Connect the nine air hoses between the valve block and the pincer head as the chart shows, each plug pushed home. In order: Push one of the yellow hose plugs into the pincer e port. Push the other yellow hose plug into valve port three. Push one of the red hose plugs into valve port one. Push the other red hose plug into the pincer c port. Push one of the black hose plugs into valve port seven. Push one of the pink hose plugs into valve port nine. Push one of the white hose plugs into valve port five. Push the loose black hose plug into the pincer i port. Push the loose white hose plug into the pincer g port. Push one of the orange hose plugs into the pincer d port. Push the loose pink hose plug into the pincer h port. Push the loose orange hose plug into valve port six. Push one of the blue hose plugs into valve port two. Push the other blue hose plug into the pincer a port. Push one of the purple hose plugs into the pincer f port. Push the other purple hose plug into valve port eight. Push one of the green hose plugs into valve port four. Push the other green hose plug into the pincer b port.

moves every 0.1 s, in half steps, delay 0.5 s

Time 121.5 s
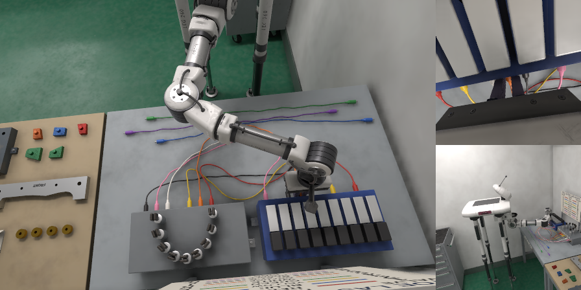C567 R551697290501599486400500492012e470641340

R527442551500482500500
R552450569500468500500e514474495
R574476579500456500500e533484492
R587498581500448500500e547496490
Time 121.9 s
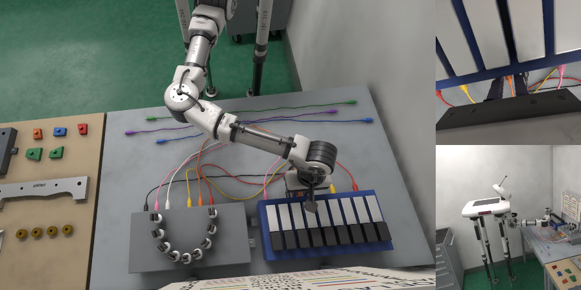C567 R551696290501599486400500492021e470641340

R588506579501444501500e553502490
R585504576501442501500e557502491
R586502574501442499500e561504493
R586504574501442499500e565504495
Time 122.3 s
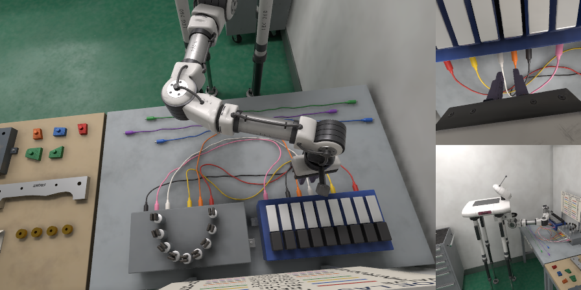C567 R557686300503599486402500480021e470636340

R583506573500444500500
R581504572500444500500
R584502572500442500500
R587504575500442500500e579498507
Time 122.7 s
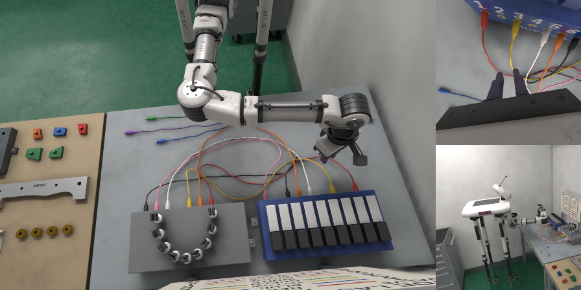C567 R575686316507599488418499443021e481635338

R591506577501444499500
R586512574501450499500
R575526567500458500500
R555532552499470499500
